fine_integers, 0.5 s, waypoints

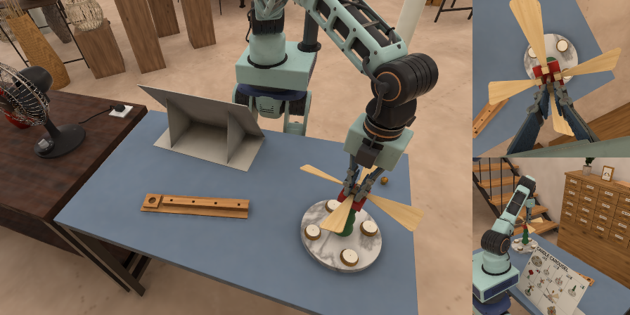R 546 349 243, 1 -3 -100, 34 94 -2, 12. Base. Camera 971 266 771, -62 -29 -73, -34 94 -9
54635,34882,24330,5372,30768,-427,1181,0,0,0

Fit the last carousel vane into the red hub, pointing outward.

54638,34690,24197,6156,30627,-68,7,1,3,0
